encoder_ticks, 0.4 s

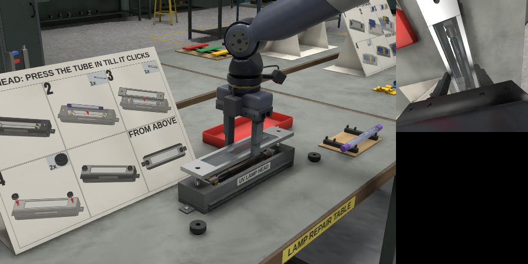R joints 21 40 79 0 61 -71, 518 -179 935, 0 0 -100, -76 65 0, 59. Torso joints 496. Base. Camera 548 700 1316, 7 -93 -37, -100 -7 0
2292,2505,2947,2050,2739,1240,59,496,0,0,2048

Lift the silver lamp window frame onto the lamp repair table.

2280,2454,2993,2050,2743,1251,52,496,0,0,2048
